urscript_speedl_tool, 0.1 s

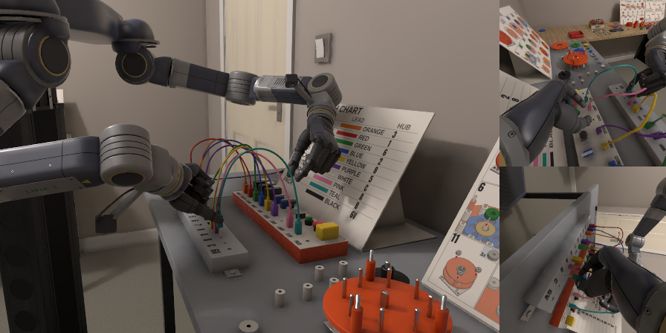R -64 242 656, 73 63 27, -35 1 94, 0, tips 15 37 124, 16 58 125, 7 45 62, -10 42 56, -22 42 51. L 96 188 761, -54 82 -20, -35 0 94, 9, tips 15 -29 125, 15 -63 125, 6 -43 74, -10 -40 66, -22 -39 59. Base. Camera 316, 0 22 98, 100 0 0

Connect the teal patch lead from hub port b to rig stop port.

speedl(in_tool([0.009, -0.004, 0.017, -0.15, -0.02, 0.12]), a=5) # right
rq_move(255) # right
set_thumb([0.000, 0.000, 0.000]) # right
set_index([0.000, 0.000, 0.000]) # right
set_middle([0.000, 0.000, 0.000]) # right
set_ring([0.000, 0.000, 0.000]) # right
set_little([0.000, 0.000, 0.000]) # right
speedl(in_tool([0.000, 0.000, 0.000, 0.00, 0.00, 0.00]), a=5) # left
rq_move(231) # left
set_thumb([0.000, 0.000, 0.000]) # left
set_index([0.000, 0.000, 0.000]) # left
set_middle([0.000, 0.000, 0.000]) # left
set_ring([0.000, 0.000, 0.000]) # left
set_little([0.000, 0.000, 0.000]) # left
set_base([0.000, 0.000, 0.00])
